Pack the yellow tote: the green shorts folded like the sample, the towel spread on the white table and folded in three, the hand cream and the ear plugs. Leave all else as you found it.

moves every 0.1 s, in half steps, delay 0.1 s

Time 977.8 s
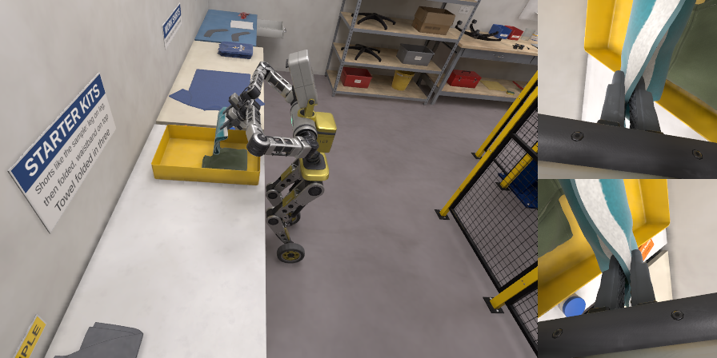C543 R455728623428570499430428499008e505689695 L455728585428570499570572501007e501695514

B534500498
B518500499
hold
hold
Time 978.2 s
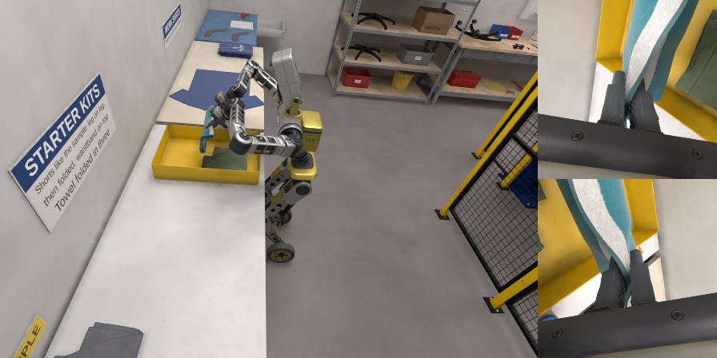C543 R442729624428570500430428499008e495689695 L442729585429570499570571501007e490695514

hold
hold
hold
hold
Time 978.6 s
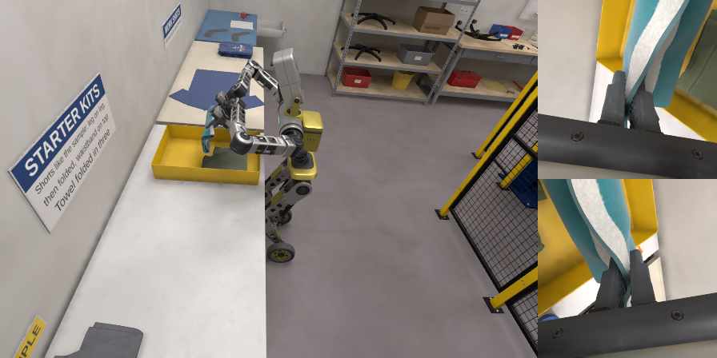C543 R443728624428570500430428499008e496689695 L443728585428570499570572501007e491695514

hold
hold
hold
hold
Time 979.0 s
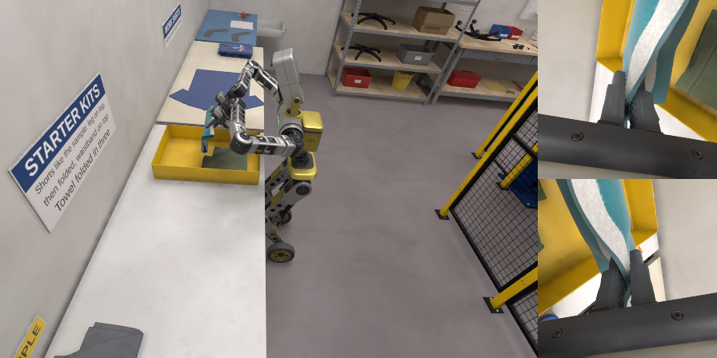C543 R443728624428570500430428499008e496689695 L443728585428570499570572501007e491695514

hold
hold
hold
R497500501 L497500501
